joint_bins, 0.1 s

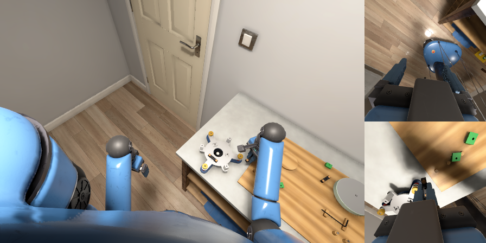R joints -5 9 103 -1 -112 56, 478 -184 93, 0 -1 -100, -78 -63 1, 11. L joints 21 -23 137 0 -114 -21, 264 287 110, 0 0 -100, 0 -100 0, 94. Torso joints 783. Base. Camera 98 22 836, 53 17 -83, 31 -95 0

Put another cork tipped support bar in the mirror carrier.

117 134 120 129 129 142 0 128 128 128 128 128 128 255 128 128 128 128
